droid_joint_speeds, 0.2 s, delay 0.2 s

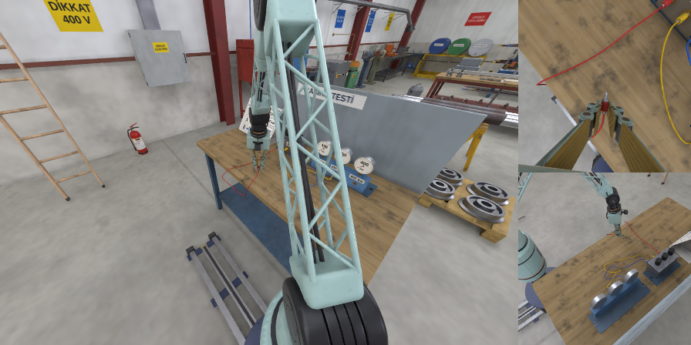R joints 30 39 108 -3 26 19, 703 -399 79, 10 -8 -99, -72 -69 -1, 15. Torso joints 155. Base. Camera 46 154 716, 60 -50 -62, -65 -76 0

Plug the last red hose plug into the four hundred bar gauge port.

[0.27, -0.14, 0.27, -0.10, -0.15, 0.16, 1.00, 0.000, 0.000, 0.000, 0.00]
